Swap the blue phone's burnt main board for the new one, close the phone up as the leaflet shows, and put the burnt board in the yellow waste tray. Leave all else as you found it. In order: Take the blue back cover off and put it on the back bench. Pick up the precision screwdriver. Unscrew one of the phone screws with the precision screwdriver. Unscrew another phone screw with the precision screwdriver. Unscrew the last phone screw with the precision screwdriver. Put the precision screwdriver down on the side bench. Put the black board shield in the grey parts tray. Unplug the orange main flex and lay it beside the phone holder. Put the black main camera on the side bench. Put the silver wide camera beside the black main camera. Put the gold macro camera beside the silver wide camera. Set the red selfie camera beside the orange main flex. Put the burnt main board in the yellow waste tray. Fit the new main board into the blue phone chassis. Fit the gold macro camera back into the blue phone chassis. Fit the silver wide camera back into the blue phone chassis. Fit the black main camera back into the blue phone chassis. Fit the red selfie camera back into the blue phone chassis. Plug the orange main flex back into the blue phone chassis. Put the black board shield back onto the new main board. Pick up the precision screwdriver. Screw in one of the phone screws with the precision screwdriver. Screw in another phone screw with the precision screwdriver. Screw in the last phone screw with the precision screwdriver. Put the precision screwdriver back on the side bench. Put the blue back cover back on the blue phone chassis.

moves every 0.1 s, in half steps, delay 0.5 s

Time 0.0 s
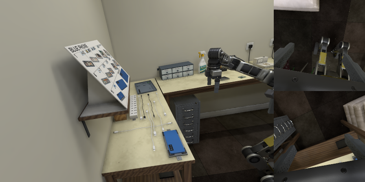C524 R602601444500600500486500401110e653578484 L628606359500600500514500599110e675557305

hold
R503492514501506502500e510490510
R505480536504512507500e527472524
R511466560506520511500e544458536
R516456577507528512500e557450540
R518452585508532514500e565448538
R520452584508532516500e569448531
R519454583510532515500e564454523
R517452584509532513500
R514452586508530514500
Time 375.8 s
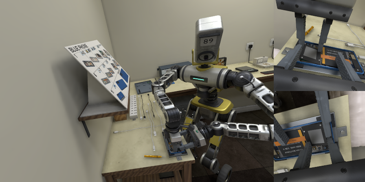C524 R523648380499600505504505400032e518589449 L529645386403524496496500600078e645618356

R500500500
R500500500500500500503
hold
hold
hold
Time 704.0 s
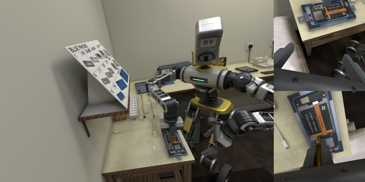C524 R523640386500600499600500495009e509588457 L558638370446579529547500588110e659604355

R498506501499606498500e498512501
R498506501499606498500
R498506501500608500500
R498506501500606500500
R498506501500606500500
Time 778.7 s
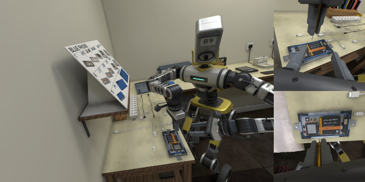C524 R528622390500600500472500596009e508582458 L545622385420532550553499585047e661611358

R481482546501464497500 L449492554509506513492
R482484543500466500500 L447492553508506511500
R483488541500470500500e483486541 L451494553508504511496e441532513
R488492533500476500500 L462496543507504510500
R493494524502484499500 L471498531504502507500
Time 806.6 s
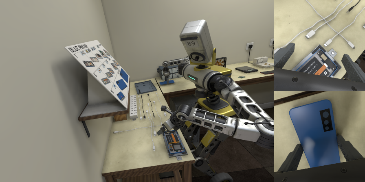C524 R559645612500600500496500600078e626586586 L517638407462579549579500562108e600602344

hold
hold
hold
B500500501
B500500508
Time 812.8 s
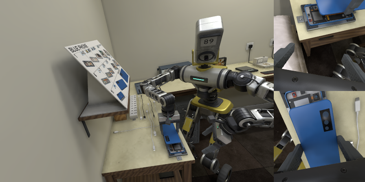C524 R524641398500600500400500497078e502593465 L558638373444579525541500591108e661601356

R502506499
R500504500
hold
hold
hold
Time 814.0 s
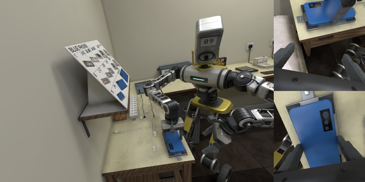C524 R525647392500600500400500496078e505595461 L558638373444579525541500591108e661601356

hold
hold
hold
hold
hold
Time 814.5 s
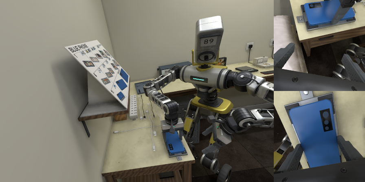C524 R525648392500600500400500496078e505595461 L558638373444579525541500591108e661601356

hold
hold
hold
R502500499
R502502499
hold
R500502500
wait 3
R500502500
R500506500
R500510500
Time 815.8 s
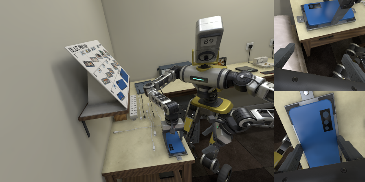C524 R525648392500600500400500496078e505596461 L558638373444579525541500591108e661601356

R500510500
R500510500
hold
hold
hold
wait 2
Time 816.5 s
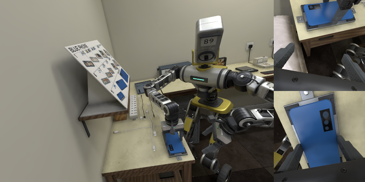C524 R525649392500600500400500496078e505596461 L558638373444579525541500591108e661601356

hold
R500508500
R500506500
R500504500
hold
R500502500
hold
hold
hold
hold
hold
R500500500
hold
R500498500
hold
hold
R500496500
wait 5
R500500500
R500502500
hold
R500502500
R500502500
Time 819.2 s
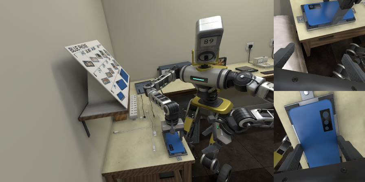C524 R525648392500600500400500496078e505596461 L558638373444579525541500591108e661601356

R500504500
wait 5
R500500500
hold
hold
hold
R500500500500500500514
hold
R500502500500500500510
R500500500
hold
hold
hold
hold
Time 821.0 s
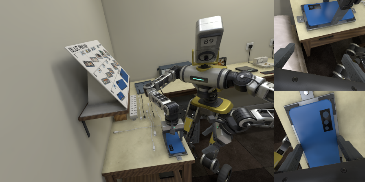C524 R525649392500600500400500496078e505596461 L558638373444579525541500591108e661601356

R500498500500500500508
R500496500
R500494500
hold
hold
hold
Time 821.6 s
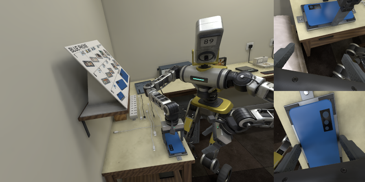C524 R525648392500600500400500496096e505596461 L558638373444579525541500591108e661601356

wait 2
R500492500500500500504 L502496499499500498500
R500482500500500500503 L504490498
R500468500 L507486496498500496500
R502456504 L509484495497500495500
R502442512500504500500 L509482495
R499430528500508500504 L509482495498500496500
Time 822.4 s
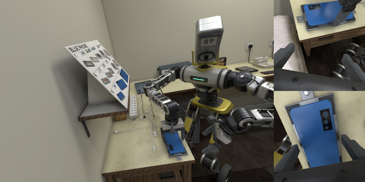C524 R525648392500600500400500496097e505595461 L559638373444579525541500591108e661601356

R499424548500512500500 L509482495497502495500
R498428564500514500503e467454549 L507484496497502495500
R500446572500516500500e467450558 L509484495497500495500
R502464576502518499500e470452563 L511484494497500495500
R501470583502520499500 L511484494499500494500
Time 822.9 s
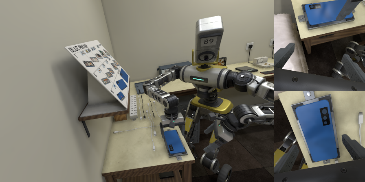C524 R526635394500600500400500498099e503588463 L561634372447581524541500591108e661599355

R501470590502520499503 L509482495
R500480593502520499500 L507484496498500496500
R499486587502518499500 L507486496497500495500
R500492572502514499500 L505490497
R504496554502510499500 L504494498499500498500
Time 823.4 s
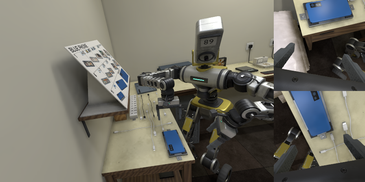C524 R525620413499600499401500513106e494577479 L563629371451584522542500591108e660598355

R503498528 L504496498
R500500509
hold
hold
hold
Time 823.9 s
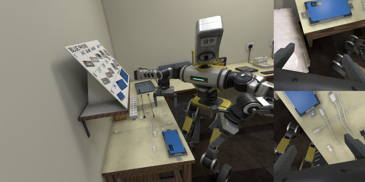C524 R525615436499600499404500529109e489576497 L565625370454586521542500591108e660597354

hold
hold
hold
hold
hold
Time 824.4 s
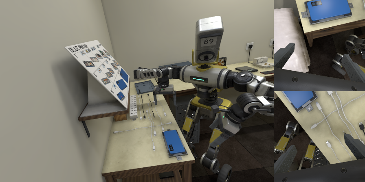C524 R525615438500600500405500530109e489576498 L566625370454586521542500591108e660597354

hold
hold
hold
hold
hold
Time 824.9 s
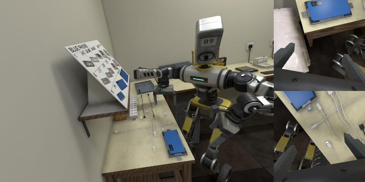C524 R525615438500600500405500530109e489576498 L566625370454586521542500591108e660597354

done
